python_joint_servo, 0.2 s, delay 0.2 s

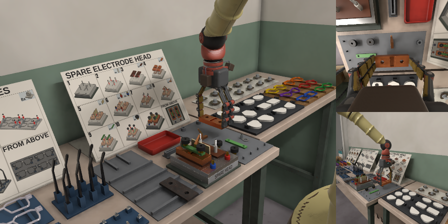R joints 2 43 24 64 0 50 -117, 753 -22 887, 0 0 -100, 91 42 -1, 103. Torso joints 259. Base. Camera -192 401 1342, 89 -25 -38, -29 -96 -5
arm.servo_j([0.030, 0.750, 0.411, 1.111, -0.004, 0.867, -2.037])
arm.gripper.move(0.103)
torso.move(0.259)
base.move(0.000, 0.000, 0.000)

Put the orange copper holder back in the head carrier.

arm.servo_j([-0.004, 0.567, 0.440, 1.259, -0.004, 0.876, -2.003])
arm.gripper.move(0.092)
